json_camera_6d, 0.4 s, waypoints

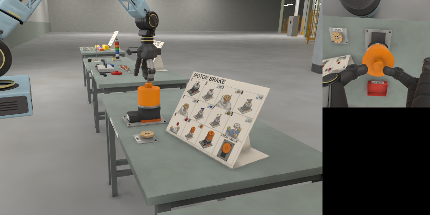R -66 -134 1386, 0 96 28, -30 -27 92, 37, tips 0 -33 159, 30 124 158, 0 27 158, -30 124 158. Base. Camera 472, 0 -96 -28
{"arm": {"position": [-0.066, -0.134, 1.386], "rotation": [-0.955, 0.082, -0.286, -0.297, -0.267, 0.917], "gripper": 0.037, "thumb": [0.000, -0.033, 0.159], "index": [0.030, 0.124, 0.158], "middle": [0.000, 0.027, 0.158], "ring": [-0.030, 0.124, 0.158]}, "base": [0.000, 0.000, 0.000]}

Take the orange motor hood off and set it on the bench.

{"arm": {"position": [-0.064, -0.136, 1.393], "rotation": [-0.954, 0.082, -0.287, -0.299, -0.267, 0.916], "gripper": 0.038, "thumb": [0.000, -0.031, 0.157], "index": [0.030, 0.123, 0.158], "middle": [0.000, 0.026, 0.158], "ring": [-0.030, 0.123, 0.158]}, "base": [0.000, 0.000, 0.000]}
